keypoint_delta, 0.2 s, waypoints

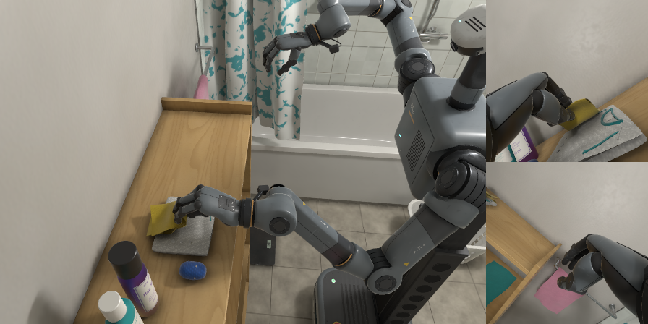R 98 589 992, -41 91 -4, -91 -42 -8, 25, tips 17 26 124, 25 67 124, 6 68 124, -14 68 121. L -140 655 491, -82 57 7, 57 82 -4, 1, tips 16 -35 125, 24 -52 125, 6 -53 125, -13 -49 122. Camera 724, 0 71 70, 100 0 0

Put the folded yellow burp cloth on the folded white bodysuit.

R500500500t500499500i500500500m500500500r500500500 L516513498497497500502504500t503474490i499516494m500507496r500501499
